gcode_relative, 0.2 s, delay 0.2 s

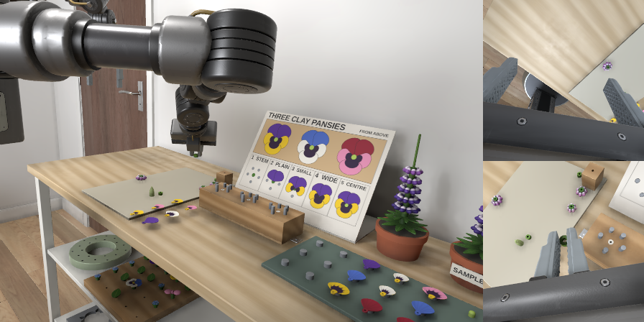R 518 -278 169, 58 44 -68, 60 -80 0, 11. L 583 214 316, 0 0 -100, 34 -94 0, 110. Base. Camera -183 -893 399, 81 53 -26, 56 -82 6

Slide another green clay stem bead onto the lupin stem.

T1 G91 G1 X12.3 Y-40.4 Z11.1 A-0.2 B-0.4 C-6.0 S7.9
